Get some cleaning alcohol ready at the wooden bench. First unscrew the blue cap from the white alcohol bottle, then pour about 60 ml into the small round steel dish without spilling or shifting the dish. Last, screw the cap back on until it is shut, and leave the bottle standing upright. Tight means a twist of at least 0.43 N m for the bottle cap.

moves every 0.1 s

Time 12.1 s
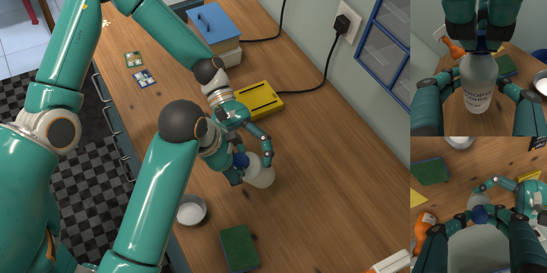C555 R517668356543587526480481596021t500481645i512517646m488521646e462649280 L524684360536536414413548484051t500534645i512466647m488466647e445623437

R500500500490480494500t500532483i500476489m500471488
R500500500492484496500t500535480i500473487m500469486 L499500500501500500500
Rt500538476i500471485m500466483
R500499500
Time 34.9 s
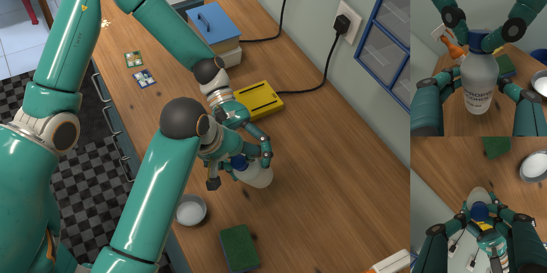C555 R518668357543587526410538522019t500482645i512521646m488514645e461644279 L523684360535537414413547484051t500535645i512467646m488467646e447615430

R501500499522546514500
R501500498521543513500
R501500498516533509500
R501500499510521506500
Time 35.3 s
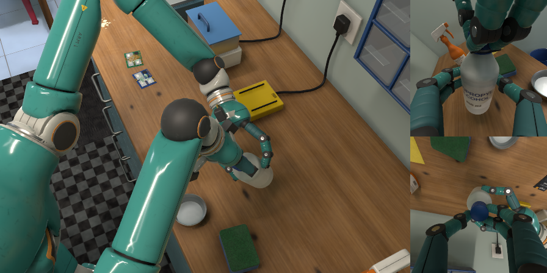C555 R518668356543587526437508577019t500482645i512521646m488514645e462646279 L523684360535537414413547484051t500535645i512467646m488467646e447615430

R500500500507515505500
R500500500507514504500 L500500500500499500500
R500500499507514504500
R500500499507514504500
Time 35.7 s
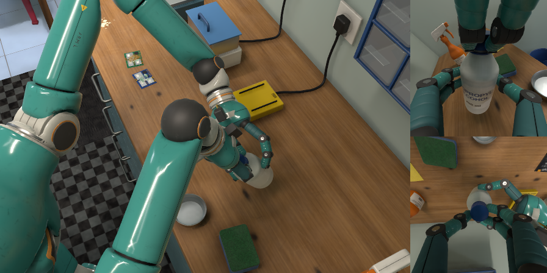C555 R518668356543587526454496589019t500482645i512521646m488514645e462647280 L523684360536537414413547484051t500535645i512467646m488467646e447615430

R500500499507515504500
R500500500507514504500e500507501
R500500500506511503500
R500500500504508503500
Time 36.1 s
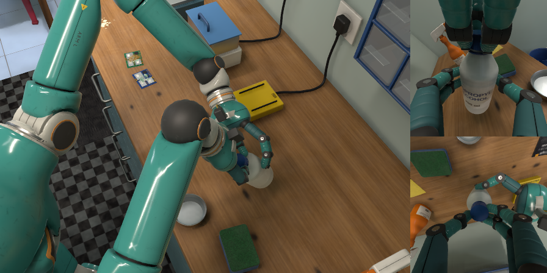C555 R518668356543587526471486595018t500482645i512520646m488513645e462648280 L523684360535538414413547485051t500534645i512466647m488466647e448615430

R500501500503507502500
R500499500499499499500 L500499500500499500500
hold
Rt500535480i500464480m500475486
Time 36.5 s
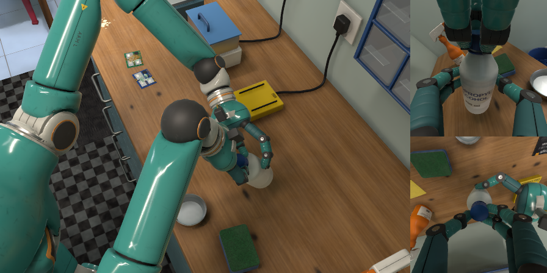C555 R518668356543587526471486595018t500482645i512521646m488513645e462648280 L523684360534538414413547486051t500534645i512466647m488466647e448615430

R500500500
hold
R500500500501500500500t500519492i500480492m500487494
Rt500501500i500499500m500500501
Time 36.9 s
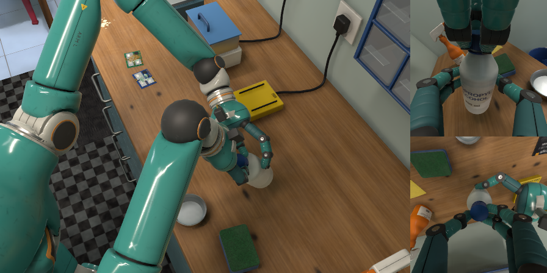C555 R518668356543587526471486595019t500481645i512520646m488513645e462648280 L523684360535538414413547486051t500534645i512466647m488466647e448615430

Rt500499500i500501500m500501500
Rt500498500i500503500m500502500 Lt500458481i500536487m500536487
Rt500497499i500503500m500503499
Rt500494500i500506500m500510500
